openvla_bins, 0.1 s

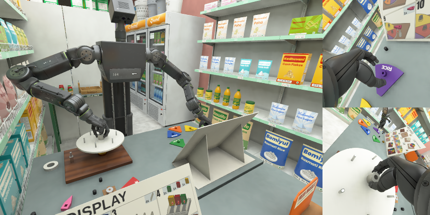R -306 140 832, -3 95 32, 99 -3 17, 22, tips 13 22 104, 21 56 105, 6 57 105, -9 35 47, -18 35 43. L 294 155 1105, -3 94 33, -100 -3 -1, 50, tips 13 -8 104, 20 -71 105, 5 -70 106, -8 -33 55, -18 -33 50. Base. Camera 540, 3 -95 -32

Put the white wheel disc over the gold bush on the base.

127 134 130 128 129 129 22 128 128 128 128 128 128 128 128 128 128 128 128 128 128 128 128 128 128 128 128 128 159 128 128 128 128 128 128 128 128 128 128 128 128 128 128 128 128 128 128
